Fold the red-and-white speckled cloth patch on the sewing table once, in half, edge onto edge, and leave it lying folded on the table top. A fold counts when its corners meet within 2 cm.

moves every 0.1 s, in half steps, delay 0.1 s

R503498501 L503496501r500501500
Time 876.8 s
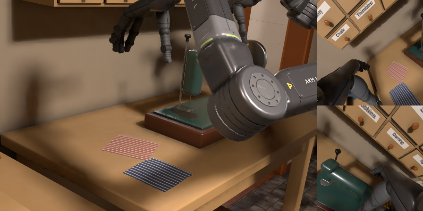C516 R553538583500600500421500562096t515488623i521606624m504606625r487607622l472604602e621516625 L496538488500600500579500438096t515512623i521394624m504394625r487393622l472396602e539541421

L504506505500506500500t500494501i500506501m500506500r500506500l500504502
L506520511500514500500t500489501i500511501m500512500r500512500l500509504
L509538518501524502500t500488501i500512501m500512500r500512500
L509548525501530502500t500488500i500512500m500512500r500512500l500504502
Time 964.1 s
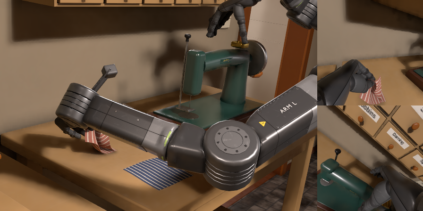C516 R553538583500600500421500562096t515488623i521606624m504606625r487607622l472604602e621516625 L468588507539568562576514437000t514457624i522450626m504452626r488453622l472451609e539569433

hold
hold
hold
L494500489504500499500
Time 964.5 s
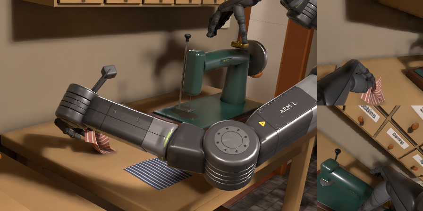C516 R553538583500600500421500562096t515488623i521606624m504606625r487607622l472604602e621516625 L468589507539568562576514437000t514457624i522450626m504452626r488453622l472451609e538569433

L484504480507498495500
L479510476509498495500
L477514476508498497500
L477520478505496502500
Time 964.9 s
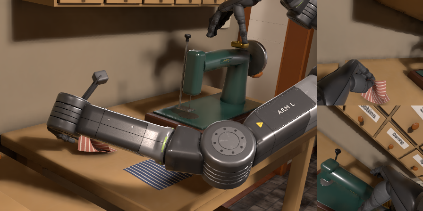C516 R553538583500600500421500562096t515488623i521606624m504606625r487607622l472604602e621516625 L463591503540563566577515439000t514457624i522450626m504452626r488453622l472451609e537570437

L481522481504494505500
L485520486504496505500
L490516491504496505500
L494508496
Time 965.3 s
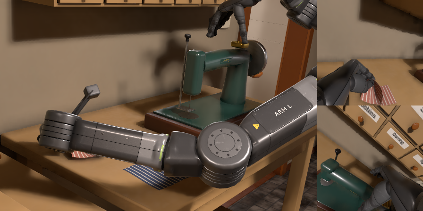C516 R553538583500600500421500562096t515488623i521606624m504606625r487607622l472604602e621516625 L459596500536563569579520442000t514457624i522450626m504452626r488453622l472451609e536572440

hold
hold
hold
hold
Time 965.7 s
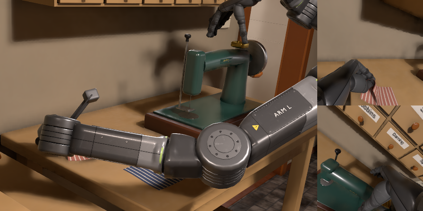C516 R553538583500600500421500562096t515488623i521606624m504606625r487607622l472604602e621516625 L459596500535563570579520442000t514457624i522450626m504452626r488453622l472451609e536572440

hold
Lt502492496i499504498m500500498r499495501l499495501
L502496499t501507500i500491500m500489499r500489500l498486501
Lt501518501i499483500m500481500r499480500l499481501
Lt501520501i499482500m501485499r500485500l501485499
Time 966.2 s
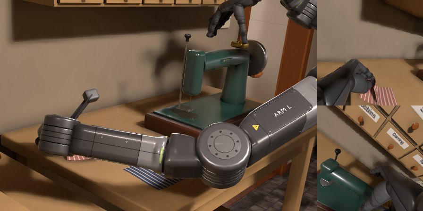C516 R553538583500600500421500562096t515488623i521606624m504606625r487607622l472604602e621516625 L459596499535563570579520442007t515463624i522441626m504441625r487441622l470438611e536572440

Li499489500m500489500r500491500l502491499
Lt500505500r501495500
Lm500498500l501498500
hold
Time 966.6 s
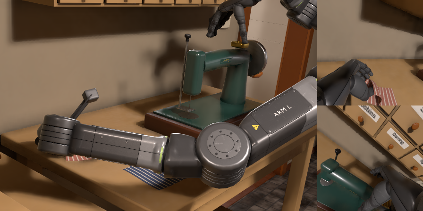C516 R553538583500600500421500562096t515488623i521606624m504606625r487607622l472604602e621516625 L459596500535563570579520442031t515476624i521430626m504431625r488431622l472429610e536572440

L502496499i500501500
L501496497
L501496497
L501496497
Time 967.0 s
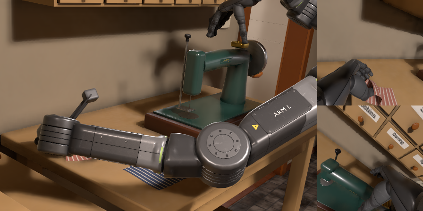C516 R553538583500600500421500562096t515488623i521606624m504606625r487607622l472604602e621516625 L458596499535563570579520442031t515476624i521431626m504431625r488430622l473429610e536572440

L501496496
L498496494
L497494491499500503500
L493488486
